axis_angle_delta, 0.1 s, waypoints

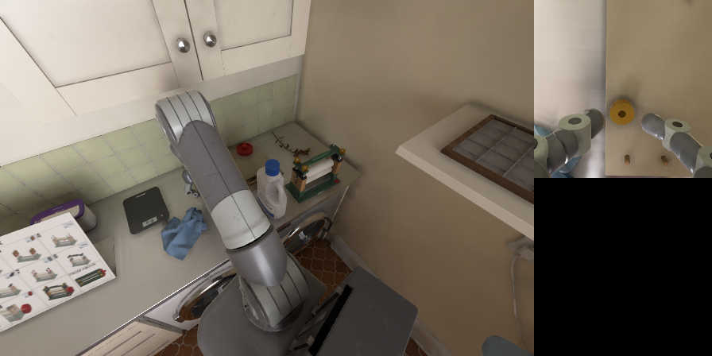R 631 -159 50, -1 -2 -100, -24 -97 2, 36, tips 0 -31 176, 30 125 157, 0 29 178, -30 125 157. Base. Head -49 49. Camera -8 98 861, 43 -49 -76, -75 -66 0

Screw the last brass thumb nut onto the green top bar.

position: 0.0 0.0 -1.5; rotation: -0.94 -0.33 -0.06 0.4; gripper: 3.7; thumb: 0.0 0.0 0.0; index: 0.0 -0.1 0.0; middle: 0.0 -0.1 0.0; ring: 0.0 0.0 0.0
head: 0.1 0.0
